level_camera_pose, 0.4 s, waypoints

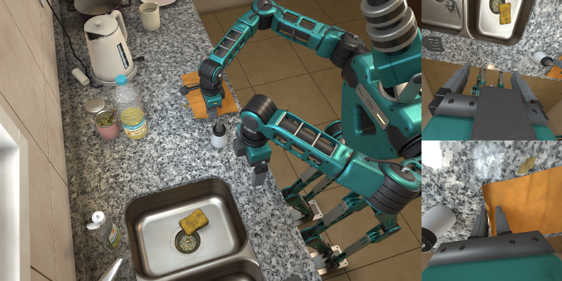R -6 1009 826, 1 100 1, -29 0 96, 20. L 94 793 479, 0 100 0, -29 0 96, 94. Camera 1929, -1 82 57, 100 1 0
R498752457501600501471500596020 L524698370500600500471500596094

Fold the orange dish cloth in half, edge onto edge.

R498750457
